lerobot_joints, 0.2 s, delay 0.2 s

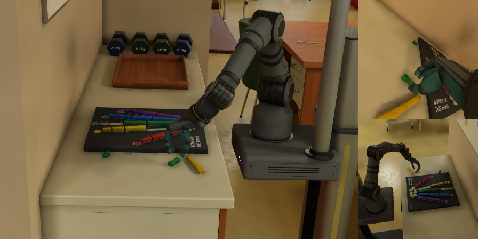R joints -59 24 -2 98 -43 66 111, 388 299 39, 3 -2 -100, 83 -56 4, 25, tips 13 21 104, 17 58 105, 3 59 105. Torso joints 511. Base. Camera 466 1688 658, -5 -93 -35, -100 4 4
{"j1.pos": -59.0, "j2.pos": 23.8, "j3.pos": -2.5, "j4.pos": 98.1, "j5.pos": -42.6, "j6.pos": 65.8, "j7.pos": 111.4, "grip.pos": 32, "thumb_x.pos": 12.9, "thumb_y.pos": 20.6, "thumb_z.pos": 104.4, "index_x.pos": 17.4, "index_y.pos": 58.5, "index_z.pos": 105.1, "middle_x.pos": 3.1, "middle_y.pos": 58.8, "middle_z.pos": 105.4, "t1.pos": 511.4, "forward.pos": 0.0, "left.pos": 0.0, "turn_left.pos": 0.0}

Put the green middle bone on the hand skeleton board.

{"j1.pos": -58.7, "j2.pos": 26.0, "j3.pos": -3.0, "j4.pos": 99.2, "j5.pos": -43.6, "j6.pos": 62.8, "j7.pos": 113.2, "grip.pos": 32, "thumb_x.pos": 13.0, "thumb_y.pos": 20.3, "thumb_z.pos": 104.4, "index_x.pos": 17.3, "index_y.pos": 58.5, "index_z.pos": 105.1, "middle_x.pos": 3.1, "middle_y.pos": 58.9, "middle_z.pos": 105.3, "t1.pos": 511.4, "forward.pos": 0.0, "left.pos": -0.2, "turn_left.pos": 0.0}
